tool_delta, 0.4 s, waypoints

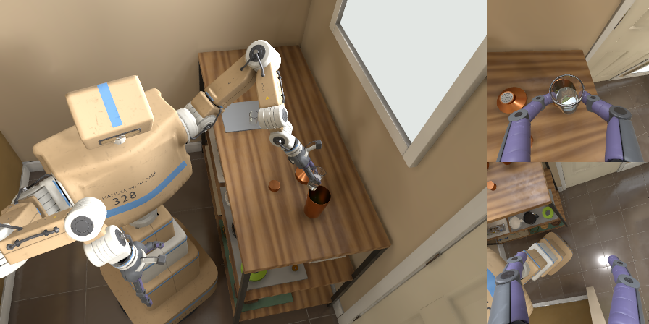R -167 966 333, 29 95 10, -8 13 -99, 126, tips 0 -74 146, 0 74 147. L 330 1068 726, 64 75 -17, 2 -24 -97, 35, tips 0 26 145, 0 -26 146. Base. Camera 2182, 6 81 59, 100 -7 0

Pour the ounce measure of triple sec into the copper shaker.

R500499500 L453530537483495510485t500484495i500524491 B500500500
